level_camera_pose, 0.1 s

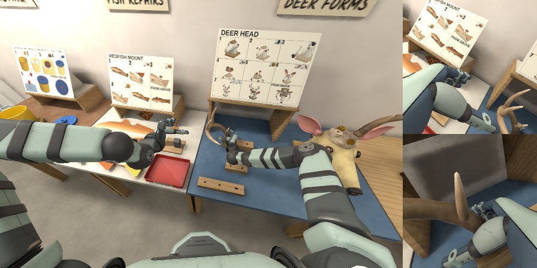R 140 602 531, -51 38 77, 83 0 55, 81, tips 12 -10 103, 18 89 104, 3 89 105, -10 90 102. L -85 365 365, 75 38 54, 62 -9 -78, 81, tips 13 9 104, 18 -85 106, 3 -87 105, -10 -88 102. Base. Head -3 48. Camera 670, 0 75 66, 100 0 0
R535650383449538577583500555081t500500500i500500500m500500500r500500500 L479591341575538554562491422081t500500500i500500500m500500500r500500500 B500500500 E500500

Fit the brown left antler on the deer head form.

R534652386449538577583500555081i500499500 L479591341575538554561491422081i500498499
